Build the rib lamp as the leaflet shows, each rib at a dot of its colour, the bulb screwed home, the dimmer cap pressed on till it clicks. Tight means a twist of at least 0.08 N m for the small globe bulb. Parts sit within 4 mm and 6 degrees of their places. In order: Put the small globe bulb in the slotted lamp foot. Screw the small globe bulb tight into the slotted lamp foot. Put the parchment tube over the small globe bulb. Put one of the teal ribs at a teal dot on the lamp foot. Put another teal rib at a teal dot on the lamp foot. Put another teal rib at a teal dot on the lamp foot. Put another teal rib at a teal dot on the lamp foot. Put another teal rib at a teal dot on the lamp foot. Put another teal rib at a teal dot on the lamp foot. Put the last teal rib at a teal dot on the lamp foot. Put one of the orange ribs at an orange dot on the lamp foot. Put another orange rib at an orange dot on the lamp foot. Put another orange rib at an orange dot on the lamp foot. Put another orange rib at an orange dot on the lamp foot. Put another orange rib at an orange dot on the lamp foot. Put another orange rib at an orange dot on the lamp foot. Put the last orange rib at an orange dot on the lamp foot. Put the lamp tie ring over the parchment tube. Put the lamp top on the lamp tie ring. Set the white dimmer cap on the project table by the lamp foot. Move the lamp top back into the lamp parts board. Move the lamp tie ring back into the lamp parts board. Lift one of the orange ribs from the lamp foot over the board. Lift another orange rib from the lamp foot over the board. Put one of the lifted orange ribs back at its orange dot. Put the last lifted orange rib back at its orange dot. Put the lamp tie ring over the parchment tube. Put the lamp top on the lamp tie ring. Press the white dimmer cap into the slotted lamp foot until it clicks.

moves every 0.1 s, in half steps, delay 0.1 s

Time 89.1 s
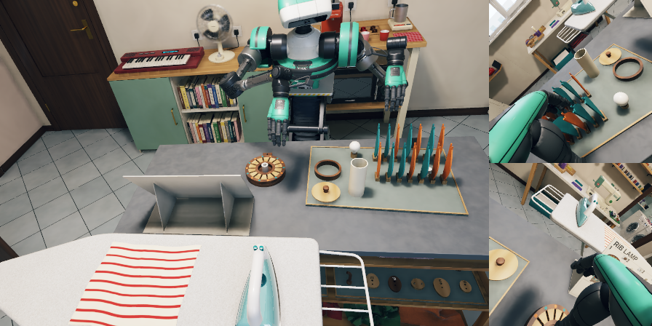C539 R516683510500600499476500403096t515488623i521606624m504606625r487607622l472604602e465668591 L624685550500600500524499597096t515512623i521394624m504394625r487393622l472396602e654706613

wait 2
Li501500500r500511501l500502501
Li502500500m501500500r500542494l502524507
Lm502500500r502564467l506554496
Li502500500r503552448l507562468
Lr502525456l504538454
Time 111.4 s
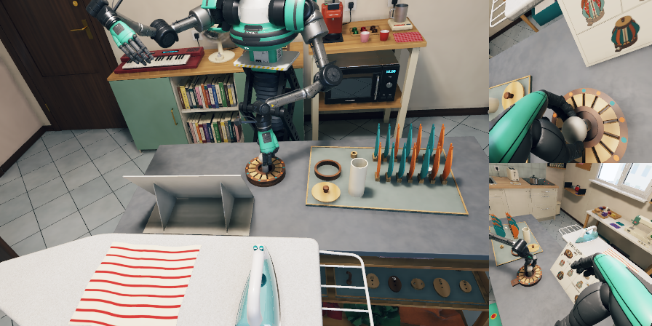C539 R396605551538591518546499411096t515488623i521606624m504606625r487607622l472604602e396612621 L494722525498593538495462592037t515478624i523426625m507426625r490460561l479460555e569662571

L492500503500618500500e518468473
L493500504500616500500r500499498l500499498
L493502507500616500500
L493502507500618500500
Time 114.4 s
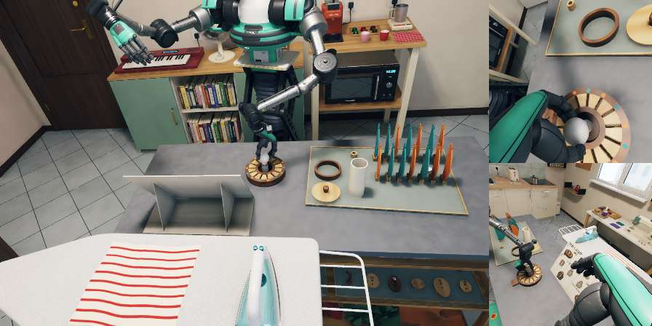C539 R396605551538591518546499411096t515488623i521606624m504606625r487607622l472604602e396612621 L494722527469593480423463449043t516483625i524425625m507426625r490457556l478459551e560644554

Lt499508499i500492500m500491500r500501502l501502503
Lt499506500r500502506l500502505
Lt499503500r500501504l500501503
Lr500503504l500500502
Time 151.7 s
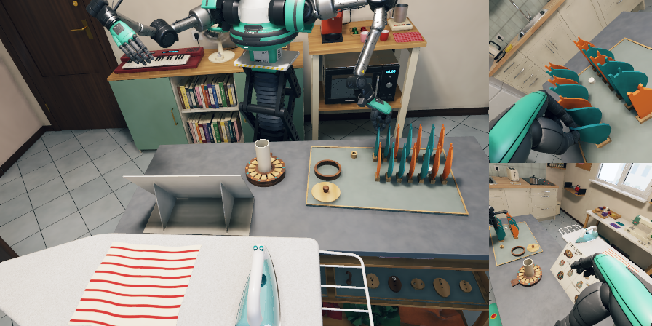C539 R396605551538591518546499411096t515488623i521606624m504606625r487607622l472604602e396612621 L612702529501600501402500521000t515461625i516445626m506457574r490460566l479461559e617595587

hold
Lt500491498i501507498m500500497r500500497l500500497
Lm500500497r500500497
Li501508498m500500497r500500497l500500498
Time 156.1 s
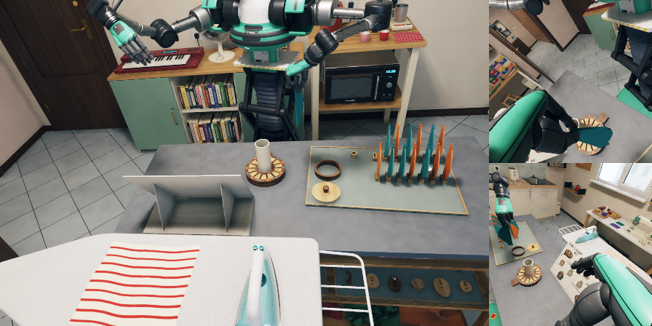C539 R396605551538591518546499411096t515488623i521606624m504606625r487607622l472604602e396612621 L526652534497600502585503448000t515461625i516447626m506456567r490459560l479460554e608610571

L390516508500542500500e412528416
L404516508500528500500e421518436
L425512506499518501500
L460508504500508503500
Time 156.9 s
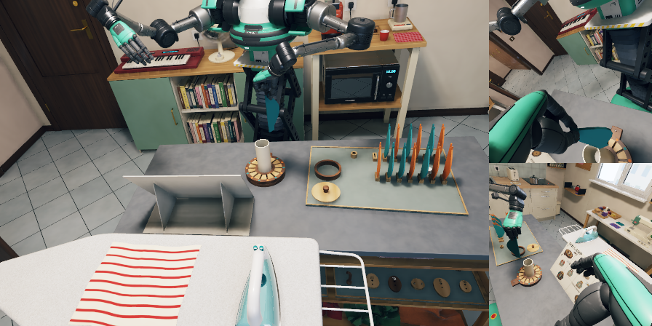C539 R396605551538591518546499411096t515488623i521606624m504606625r487607622l472604602e396612621 L504655535497600503570504429000t515461625i516447626m506456567r490459560l479460554e590615556

Lt502492498r500499499
L500502500
L499518501500496500500
L499538501501490499500
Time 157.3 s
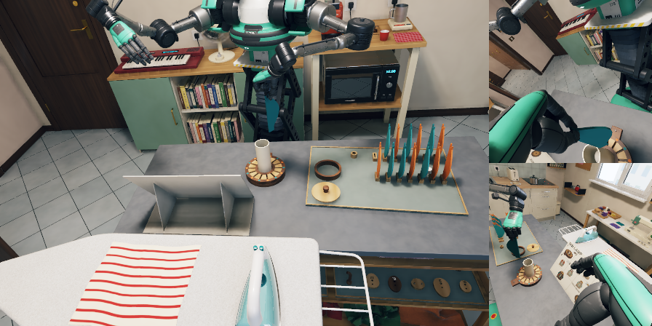C539 R396605551538591518546499411096t515488623i521606624m504606625r487607622l472604602e396612621 L504657535497600503571504429000t515461625i516446626m506456567r490458559l479460554e590616556

L496568502501488499500
L496592502503488500500
L496606502
L499606501
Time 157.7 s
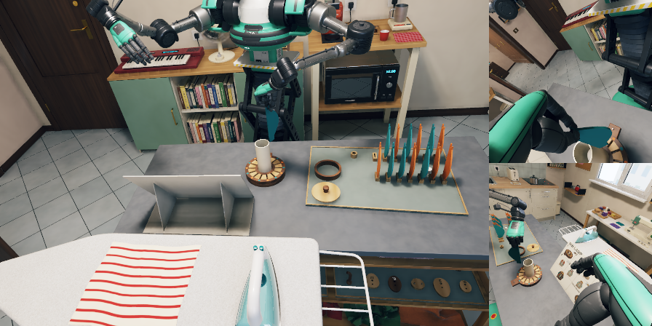C539 R396605551538591518546499411096t515488623i521606624m504606625r487607622l472604602e396612621 L503671535498600505576505435000t515461625i516446626m506456567r490458559l479460554e591619557

L500600500e492524500
L501590501
L500564500
L501540501
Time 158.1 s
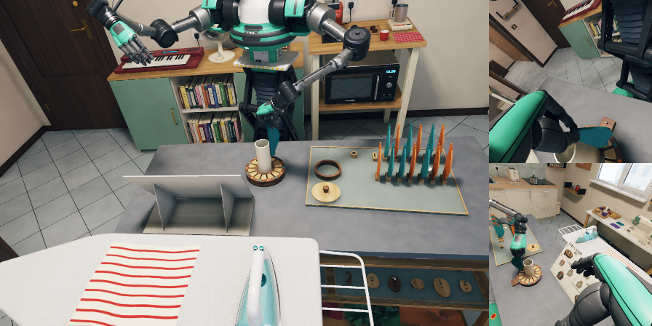C539 R396605551538591518546499411096t515488623i521606624m504606625r487607622l472604602e396612621 L503692535498600505576505435000t515461625i516446626m506456567r490458559l479460554e588626557

L500518500
hold
hold
hold
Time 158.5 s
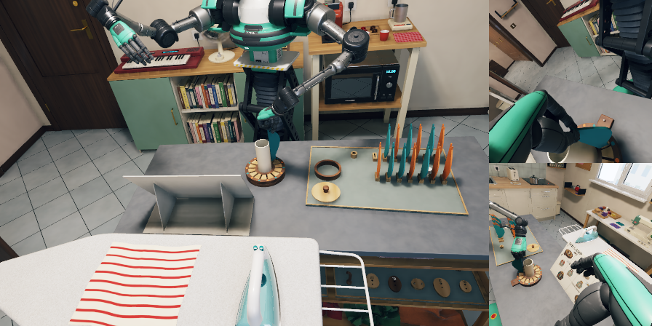C539 R396605551538591518546499411096t515488623i521606624m504606625r487607622l472604602e396612621 L503695535498600505576505435000t515461625i516446626m506456567r490458559l479460554e588627557

hold
L500500500499500499500
L500502500499502499500
L500506500
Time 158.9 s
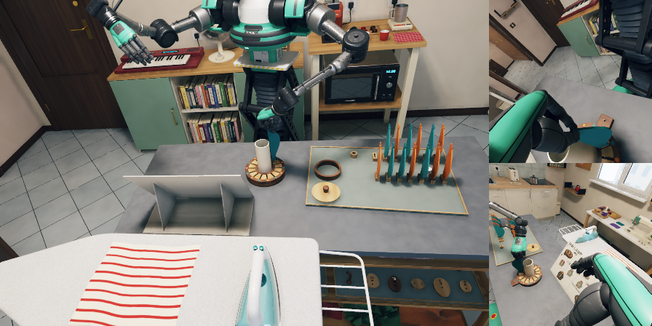C539 R396605551538591518546499411096t515488623i521606624m504606625r487607622l472604602e396612621 L503695535498600504576504435000t515461625i516446626m506456567r490458559l479460554e588627557

L500508500
L500512500
L500514500
hold
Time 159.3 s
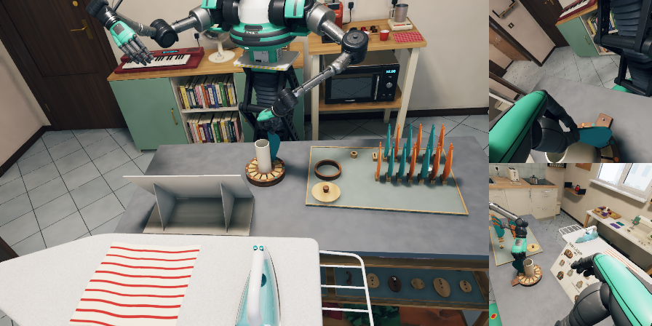C539 R396605551538591518546499411096t515488623i521606624m504606625r487607622l472604602e396612621 L503697535498600504575504434000t515461625i516446626m506456567r490458559l479460554e587627556

hold
L500498500500500500500
hold
L500502500
L501510499
L501518499t501494498i501506498
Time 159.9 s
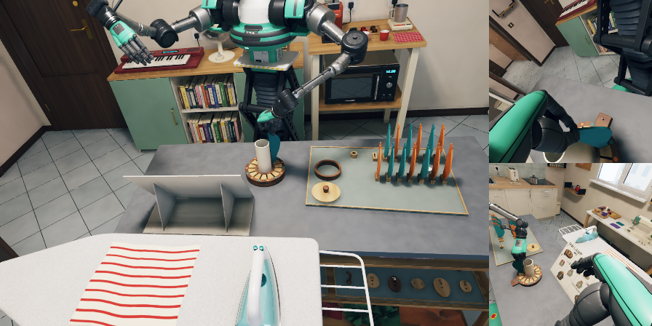C539 R396605551538591518546499411096t515488623i521606624m504606625r487607622l472604602e396612621 L503698535499600504575504434000t515461625i516446626m506456567r490458559l479460554e587628556

L500516500501502499500t500498499i500502499
Lt500501500i500499500
L500500500500500500500t500501500i500499500
Lt500502500i500498500
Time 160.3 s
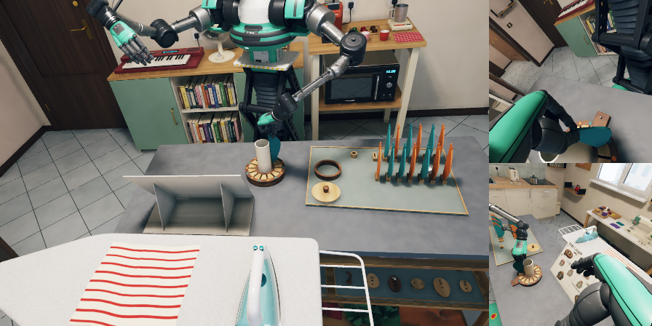C539 R396605551538591518546499411096t515488623i521606624m504606625r487607622l472604602e396612621 L503701535499600505575504434000t515462625i516445626m506456567r490458559l479460554e586629556

Lt501503500i500498500
Lt500505500i499494500m500500501r500500501l500500501
Lt500503500i499496500m500500502r500500502l500500502
Lr499499503l500500503
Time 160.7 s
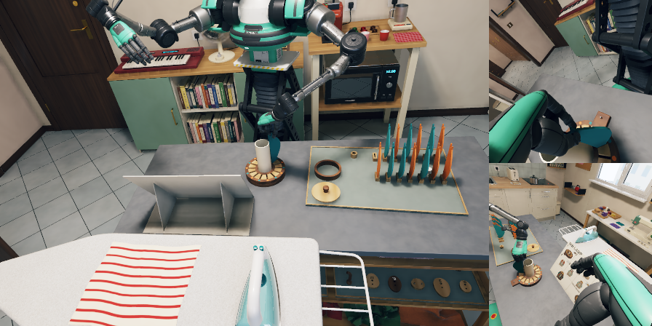C539 R396605551538591518546499411096t515488623i521606624m504606625r487607622l472604602e396612621 L503701535499600505575504434002t515466625i516442626m506456567r490458559l478460554e586629556

Lm500500502r499500503l500500503
Lm500500502
Lm500500502r500500502l500500502
Lm500500502r500500502
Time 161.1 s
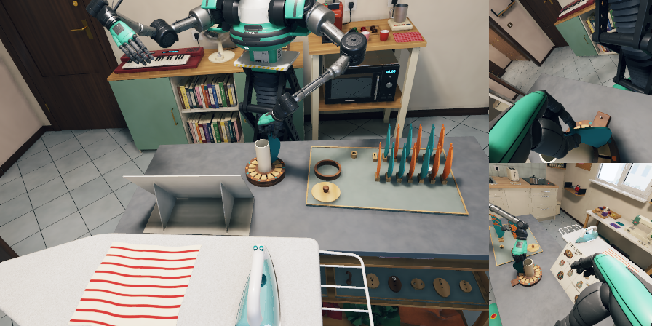C539 R396605551538591518546499411096t515488623i521606624m504606625r487607622l472604602e396612621 L503701535499600505575504434003t515466625i515440626m506456570r490458563l478460557e586629556

Lm500500502
Lm500500502r500501501
L500494500m500500502l501501501
L500470500m500500502r500501501
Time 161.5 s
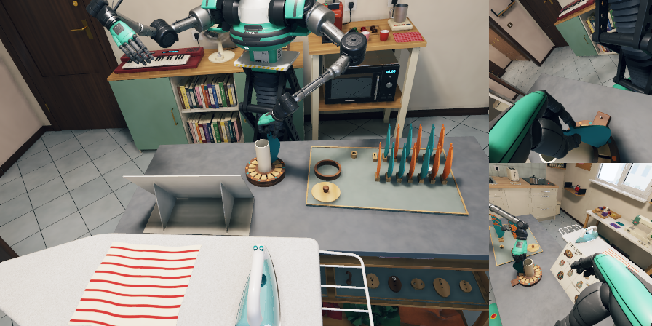C539 R396605551538591518546499411096t515488623i521606624m504606625r487607622l472604602e396612621 L503701535499600505575504434003t515466625i515440626m506457572r490458565l478460559e586629556

L500440500m500500502
L500414500
L500398500r500501501e517460500
L500390500
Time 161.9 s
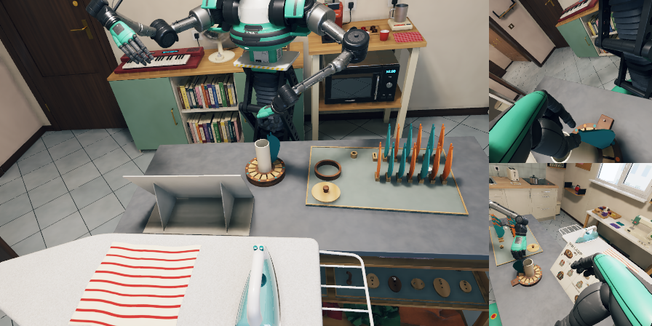C539 R396605551538591518546499411096t515488623i521606624m504606625r487607622l472604602e396612621 L503688535499600504575504434003t515466625i515440626m506457574r490459565l479461560e589624556

L500390500
L499402501
L500420500
L500454500
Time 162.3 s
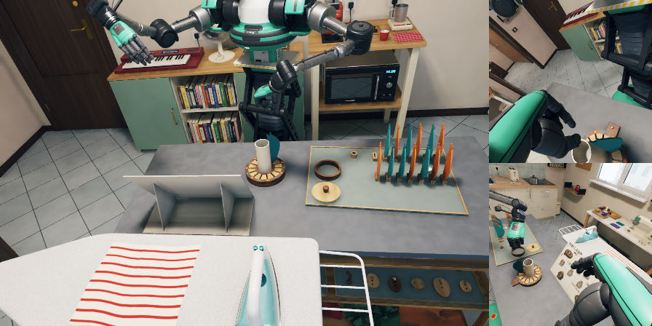C539 R396605551538591518546499411096t515488623i521606624m504606625r487607622l472604602e396612621 L503666535499600504575504434003t515466625i515440626m506457574r490460566l479461560e591618556

hold
hold
L500500500
hold
L501500499
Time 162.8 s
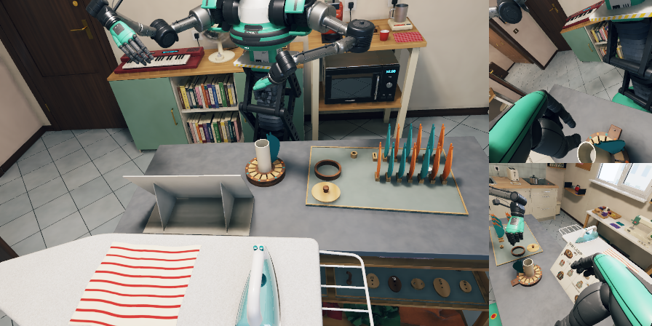C539 R396605551538591518546499411096t515488623i521606624m504606625r487607622l472604602e396612621 L503662535499600505575504434003t515466625i515440626m506457574r490460566l479461560e590617556

L500506494494500500500
L498512487489502500500
L498516479483502503500
L498522473476504505500
L498526465470506505500
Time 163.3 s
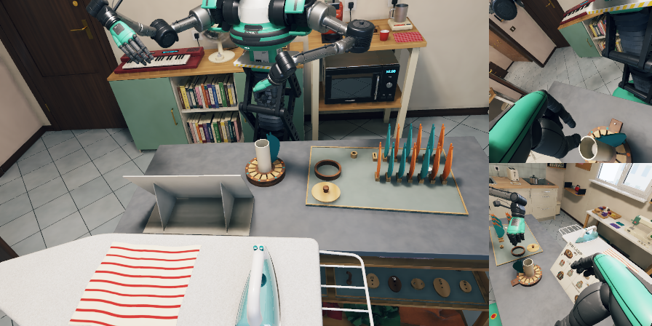C539 R396605551538591518546499411096t515488623i521606624m504606625r487607622l472604602e396612621 L503665532498600498574500433003t515466625i515440626m506457574r490460566l479461560e590618556

L497528456465508505500
L497528448459510505500
L496528444452512507500
L494526436445516506500
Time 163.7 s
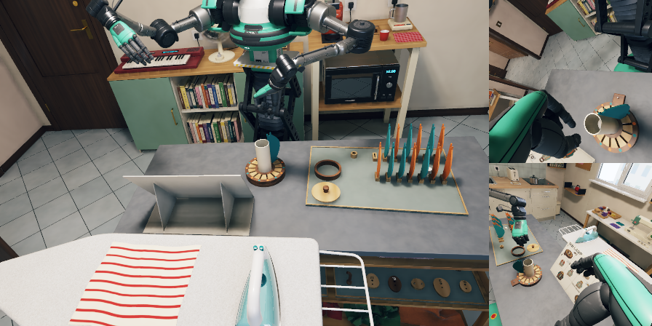C539 R396605551538591518546499411096t515488623i521606624m504606625r487607622l472604602e396612621 L502671520494595471570483431003t515466625i515440626m506457574r490460566l479461560e592619557

L494522431439522506500
L490514430435526504500
L487508430429532505500
L480500434425538503500
